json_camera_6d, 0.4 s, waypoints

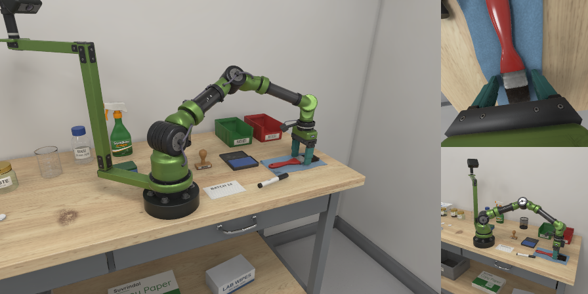R 321 41 1170, -1 92 40, -39 -37 84, 70. Camera 521, 1 -92 -40
{"arm": {"position": [0.321, 0.041, 1.170], "rotation": [-0.921, 0.148, -0.361, -0.390, -0.373, 0.842], "gripper": 0.070}}

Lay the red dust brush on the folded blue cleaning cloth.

{"arm": {"position": [0.299, -0.035, 1.122], "rotation": [-0.921, 0.148, -0.362, -0.391, -0.372, 0.842], "gripper": 0.070}}
